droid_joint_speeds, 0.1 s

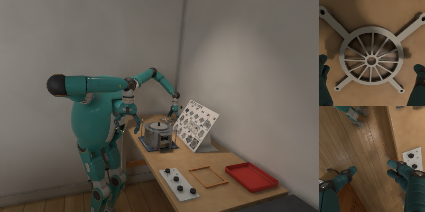R joints 104 86 -76 123 108 -89 26, 380 -257 226, 1 0 -100, 84 55 1, 66, tips 0 -42 145, 12 41 146, -12 41 146. L joints 63 113 -92 99 -70 50 -46, 284 605 30, 1 0 -100, 78 -62 1, 126, tips 0 93 133, 12 -94 134, -12 -94 134. Torso joints 468. Base. Camera 938 -1030 615, -43 87 -25, 88 46 8

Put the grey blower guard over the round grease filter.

[0.00, 0.00, 0.00, 0.00, 0.00, 0.00, 0.00, 0.48, 0.000, 0.000, 0.000, 0.000, 0.000, 0.000, 0.000, 0.000, 0.000, -0.06, -0.09, -0.04, -0.05, -0.01, -0.11, 0.01, 0.00, 0.000, -0.005, 0.010, 0.000, 0.000, 0.000, 0.000, 0.000, 0.000, 0.000, 0.000, 0.000, 0.00]
